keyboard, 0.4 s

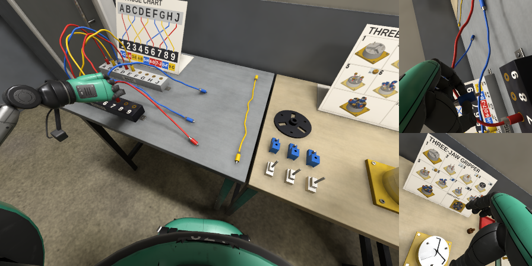R 519 51 127, 0 100 1, 58 -1 82, 96, tips 15 -12 123, 21 106 124, 4 106 125, -13 107 122, -28 104 102. L -295 338 415, -8 54 84, -100 1 -10, 2, tips 18 -34 106, 18 -56 108, 6 -45 63, -10 -43 56, -22 -42 51. Base. Head 5 48. Camera 473, -1 82 58, 100 1 0

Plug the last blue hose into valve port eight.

L> a10 f37 w37 i4 q4 j1 x2
